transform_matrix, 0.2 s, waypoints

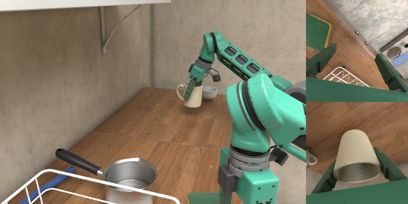R 316 -681 93, 26 -23 -94, 67 74 0, 78. L 475 31 86, 0 0 -100, 0 100 0, 104. Base. Camera 716 387 483, -20 -91 -35, -98 21 0
right matrix: -0.694 0.672 0.257 0.316 0.633 0.740 -0.228 -0.681 -0.344 0.005 -0.939 0.093; gripper: 0.078
left matrix: -1.000 0.000 -0.001 0.475 0.000 1.000 0.000 0.031 0.001 0.000 -1.000 0.086; gripper: 0.104
base: 0.000 0.000 0.000

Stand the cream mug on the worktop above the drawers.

right matrix: -0.677 0.692 0.251 0.279 0.651 0.722 -0.234 -0.692 -0.344 0.005 -0.939 0.087; gripper: 0.073
left matrix: -1.000 0.001 0.000 0.475 0.001 1.000 0.000 0.031 0.000 0.000 -1.000 0.087
